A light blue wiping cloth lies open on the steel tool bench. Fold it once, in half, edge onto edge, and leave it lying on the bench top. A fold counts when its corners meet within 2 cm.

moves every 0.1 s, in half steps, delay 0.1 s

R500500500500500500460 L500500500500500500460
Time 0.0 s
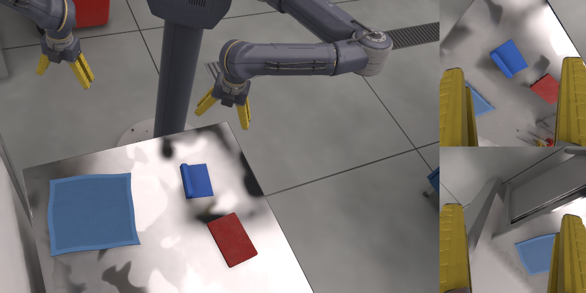C555 R433752470500600500597500477110e361697516 L549743441500600500597500478110e633678458

R499504489500504500460 L487504496500484500460
R500508470500508500460 L467510489500460500460
R500516452500514500500 L445520480500432500500
R501520436500520500460 L428526475500412500460
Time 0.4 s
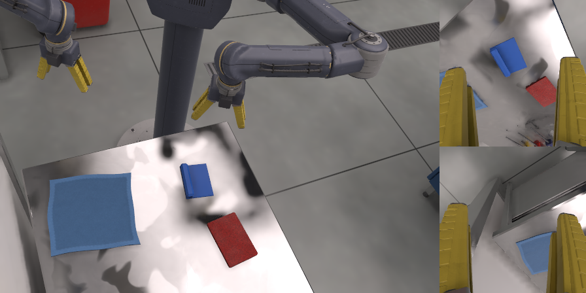C555 R433754464500600500596500472091e363698514 L543745439500600500600500504096e628681454

R501522431500524500460 L421528474500400500460
R501524431500524500460 L422528473499396501460
R499524435497524500471 L426528474499394501466
R501522436497522500500 L429530477499394501500
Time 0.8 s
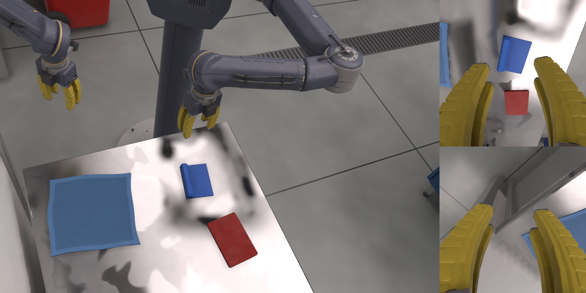C555 R433759450500600501590500456038e368700506 L527750434500600500572500569043e612689447

R500522438497522500500 L431530478499394501500e432556477
R501524442499524501500 L434530478499394501500e435558479
R500524446499524501500 L438530479499396501500e438554485
R500524446500524500500 L440530480499396499500e438552488
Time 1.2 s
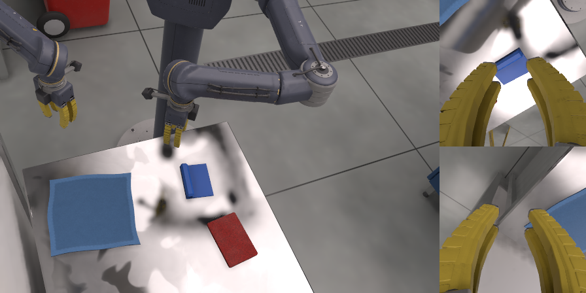C555 R433763438500600501582501442037e373704499 L513756429500600500506500600037e599700442

R500524449499522499500 L444530482499394499500
R502524453497522500500 L445532483499394501500
R499524456499524501500 L448532483499394501500
R501524457499524501500 L452530484499396501500
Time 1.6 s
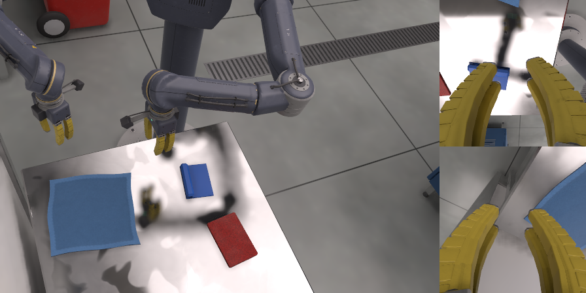C555 R433768428500600501571501429037e378707494 L502763426500600500436500577037e586710441

R499526459499524499500 L455530484497396500500e451554504
R501524463499522499500 L458532487497396500500e451558507
R501524466499522501500 L460532488500394500500e455542505
R503526467499522501500 L463532488500394500500e461524505
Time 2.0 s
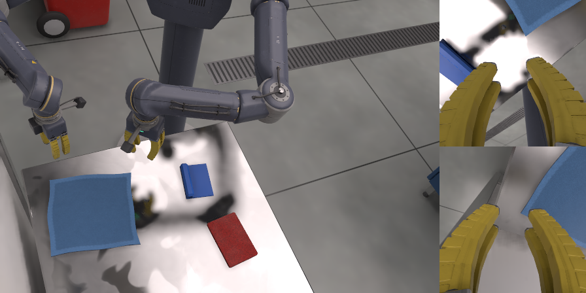C555 R433774420500600501558500419037e382711489 L493769423500600500401500513037e576720442

R501526472499524501500 L467530489497396500500e465516503
R499526472499524499500 L468532490497396500500e469512504
R500526476499524499500 L474532490500394500500e472510504
R499526477500522500500 L475532491500394500500e475514504
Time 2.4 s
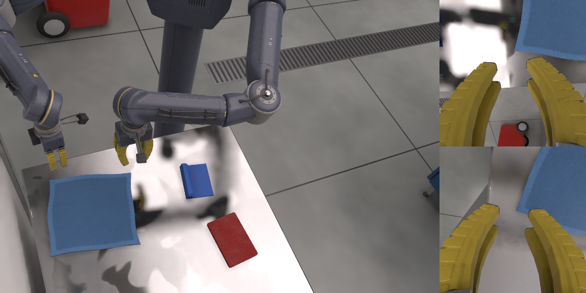C555 R434779415500600500543500410037e386715487 L487776420501600500418501442037e569723443

R500524482499522501500 L477532493499394501500e475522507
R502526483499524501500 L478534494497394500500e479522508
R499528486499524501500 L486534495500394500500e482524508
R499528486500522500500 L486534495500396500500e485522508
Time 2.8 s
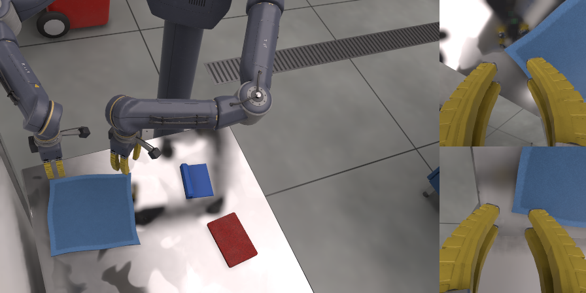C555 R434784411500600500528500404037e390719485 L482783419500600500480500402037e565727444

R501530490500518500500 L490538496499418501500e488528511
R501534493 L491544498499454501500
R500528497 L496536499500482500500
hold
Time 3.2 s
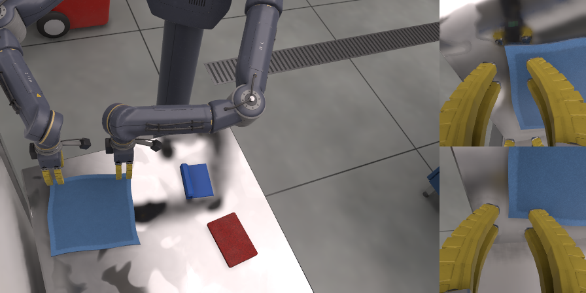C555 R434791409500600501520501402037e392723484 L481791419500600500519500402037e562733446

R500502500499502499500
hold
R500500500500500500500
L500500500
R501512499500498500500 L500512503500498500500
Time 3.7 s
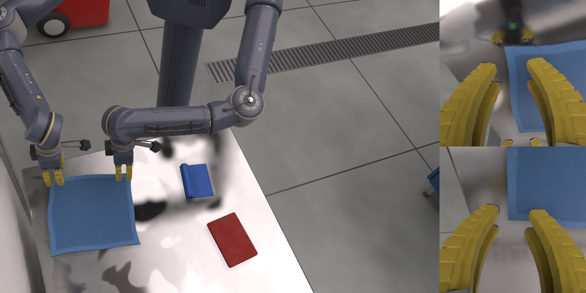C555 R434791409500600500519500402037e392724484 L481791419500600500519500402037e562733446

R503530500500496500500 L499530504499496501500
R503542500500494500500 L499542507499496501500e502516504
R503540500 L500540506500496500500e500508503
R501530501 L500528503
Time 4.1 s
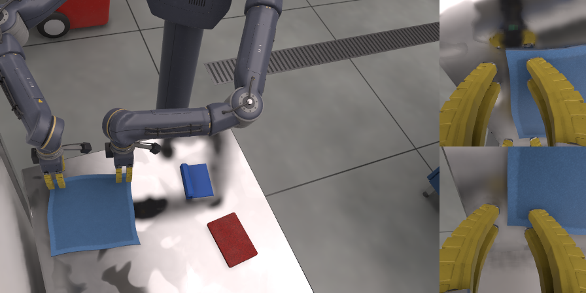C555 R434797409500600500522500403037e393727484 L481797420500600500521500402037e562736447

R500520500499500501500 L500522500
R500512500 L500512500
L500506500
hold
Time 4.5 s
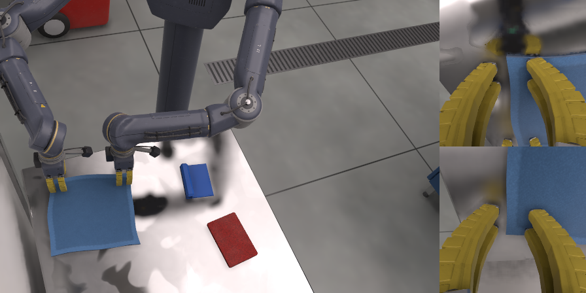C555 R434800409499600499522500403037e394729484 L481800420500600500522500403037e562737447

hold
R499506501
R499506501501500499463 L500506500500500500462
hold
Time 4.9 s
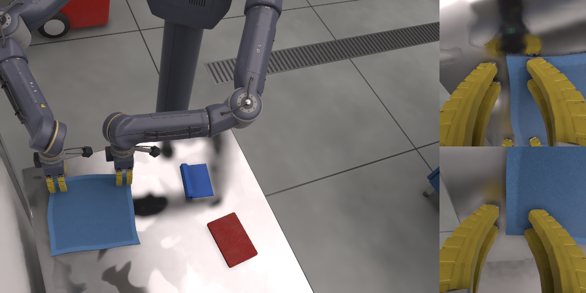C555 R434800409500600499523499403037e393729484 L481800420500600499522499403037e562737448

hold
R499506501501500501500
hold
hold
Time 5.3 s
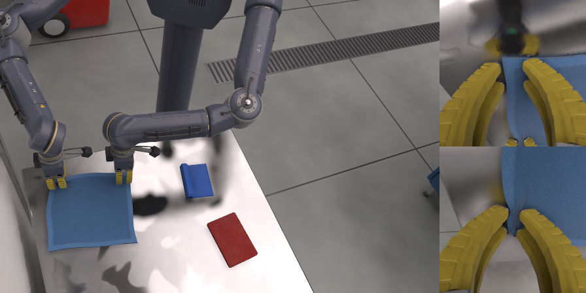C555 R434801409500600499523500403003e393729484 L480801419500600499522499403014e562737448

hold
hold
R501502501 L501500501
R500486503e499500501 L500484503
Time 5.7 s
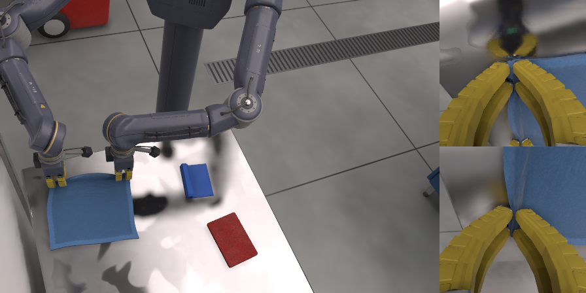C555 R434801409500600500523500403001e394729484 L480801420500600499522499403001e562737448

R500466503 L500466503
R497444503 L500444503
R497430503 L499432504
R497424506 L497426506
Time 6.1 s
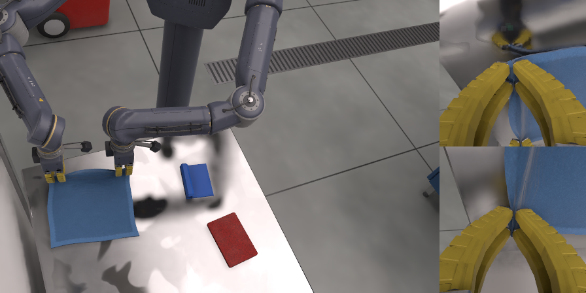C555 R434791410500600499523500403001e391724485 L480791420500600499522499403001e563731445

R498428509 L499426507
R498438509 L499436507
R499450507 L499452507
R499472504 L497474506
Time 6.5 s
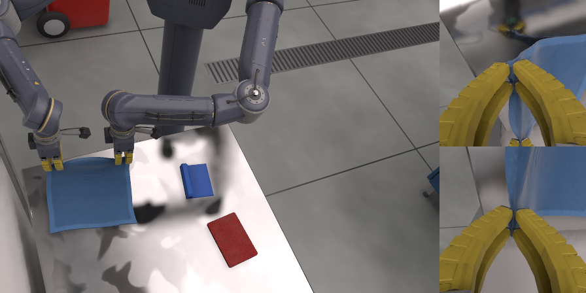C555 R434778412500600499523499403001e388716485 L480778422500600499522499403001e564723443

hold
L500500500
hold
R501500496 L501502496
R506504478 L506504478
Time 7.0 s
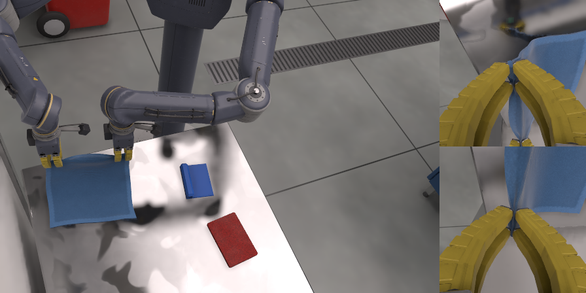C555 R434777412500600500523500403001e388715485 L480777422500600499522499403001e564722443

R509508457 L509508457500502500500
R515518435500502500500 L514518434
R516526423 L517528421
R519540420500502500500 L517540418500502500500
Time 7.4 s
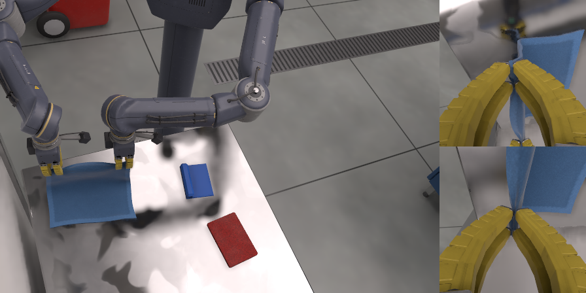C555 R436779402500600500522500402001e399716477 L482779412500600500522500402001e562722443

R517548424e591528453 L516548423500502500500
R515560433 L513558431
R513566441 L514564440
R510556456499502501500 L509556457
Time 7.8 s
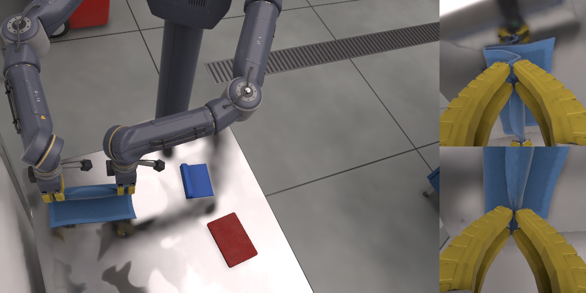C555 R439789387501600501521501402001e418721468 L485789397500600501521501402001e555726445

R506540473 L504540474
R502522489 L501520487497502500500
hold
hold
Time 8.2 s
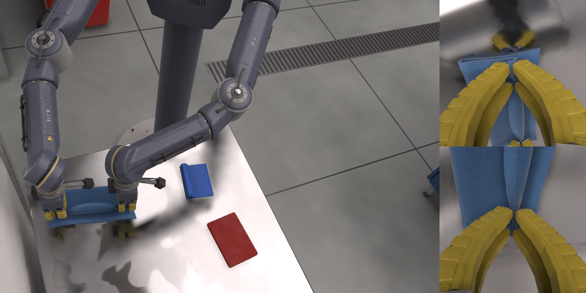C555 R440797382500600501521501402001e427724466 L486797392500600500520500402001e552728446

R499500499497500500500
hold
R500500500
hold
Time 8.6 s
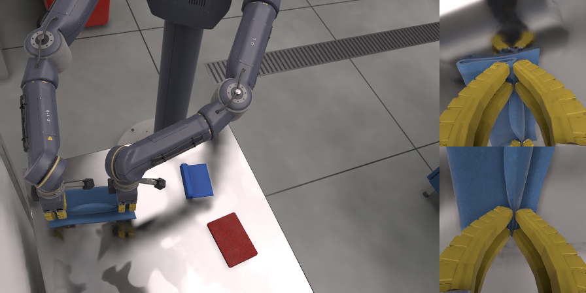C555 R440797382500600500521500402001e426724466 L486797392500600500520500402001e553728446

hold
hold
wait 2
R502500489 L502500491
R503500481500500500530 L505500483500500500530
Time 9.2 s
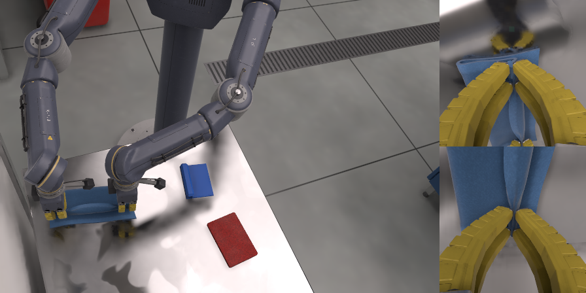C555 R440797382500600500521500402001e427724466 L486797392500600500520500402001e552728446

R505500486
R501500496 L501500496
hold
hold
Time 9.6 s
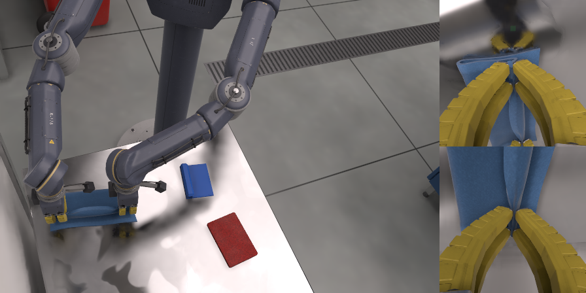C555 R441796380500600500521500402008e431723464 L487797390500600500520500402007e551728447

hold
hold
hold
R500496500500500500539 L500496500500500500539
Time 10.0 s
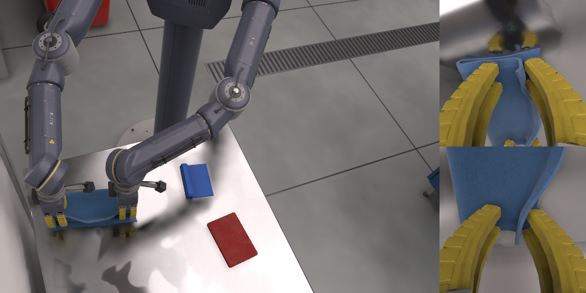C555 R441797380500600500521500402031e431723464 L487797390500600500520500402031e551728447

R500480500 L500480500
R499458501 L499458501
R498430509 L497430506
R497410516 L495410514
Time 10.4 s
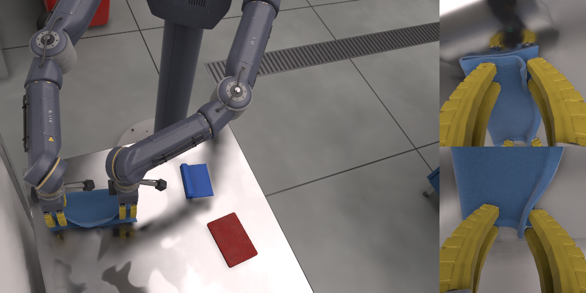C555 R441791380500600500521500402049e426719465 L487791390500600500520500402050e553723445

R494402524 L494402524
R493408534 L493408534
R491426540e440464521 L492426539
R491444537e452476521 L492446536
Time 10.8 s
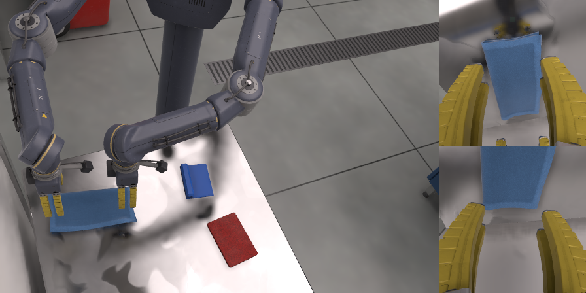C555 R439772386500600499521499402071e412709469 L486772395500600499520499402071e559713442

R496470523 L494472522503500500500
R498490509 L499490507
R500500500503500500500
hold
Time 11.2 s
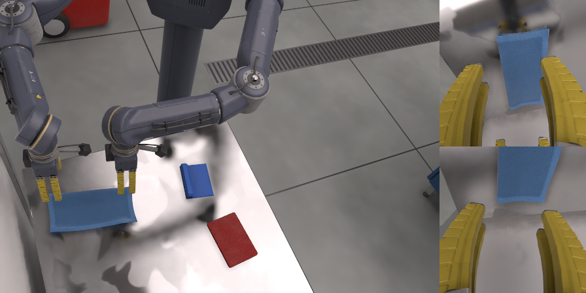C555 R438766390500600500521500402071e409707471 L485767399500600500520500402071e560711442

R500500500
hold
hold
hold
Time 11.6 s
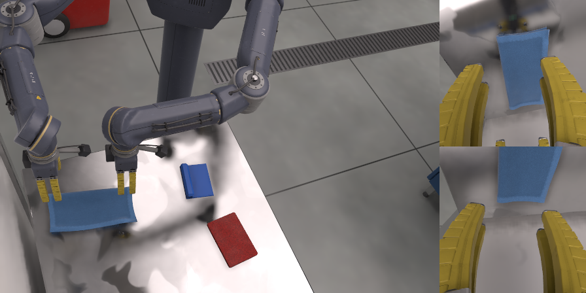C555 R438766390500600500521500402071e409707470 L485767399500600500520500402071e559711442

hold
hold
hold
hold
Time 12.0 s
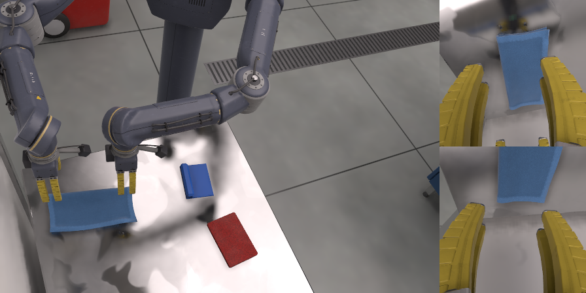C555 R438766390500600500521500402071e409707470 L485767399500600500520500402071e559711442

hold
hold
hold
hold
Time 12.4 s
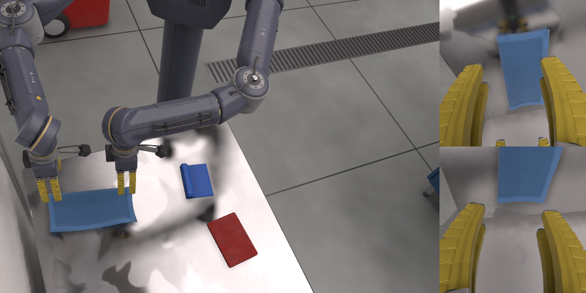C555 R438767390500600500521500402071e409707470 L485767399500600500520500402071e559711442

done
